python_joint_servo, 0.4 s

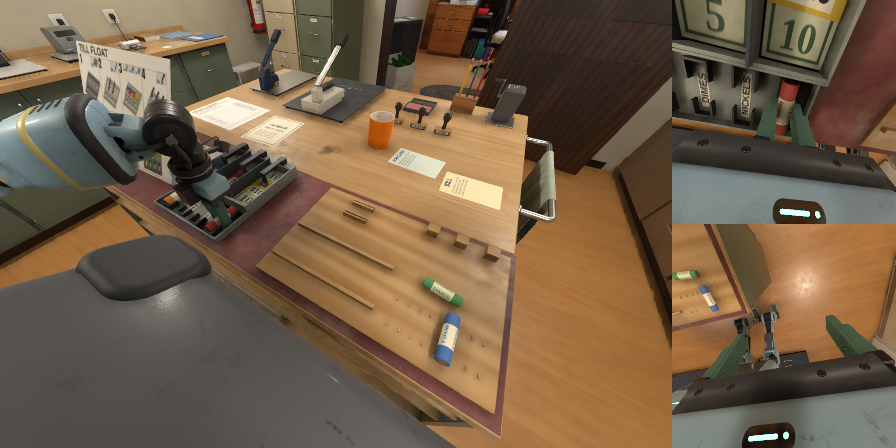R joints 25 127 36 126 137 -90 49, 322 -288 257, 0 0 -100, 0 -100 0, 110. L joints 120 94 -92 126 -90 90 31, 351 452 24, 0 0 -100, 0 -100 0, 19. Torso joints 383. Base. Head 32 49. Camera 190 41 402, 56 35 -75, 52 -85 0
right.servo_j([0.441, 2.215, 0.635, 2.196, 2.395, -1.563, 0.859])
right.gripper.move(0.110)
left.servo_j([2.100, 1.647, -1.600, 2.191, -1.571, 1.570, 0.548])
left.gripper.move(0.019)
torso.move(0.383)
base.move(0.000, 0.000, 0.000)
head.move(0.551, 0.850)

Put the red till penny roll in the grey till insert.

left.servo_j([2.094, 1.647, -1.604, 2.192, -1.576, 1.562, 0.549])
left.gripper.move(0.000)
head.move(0.549, 0.850)
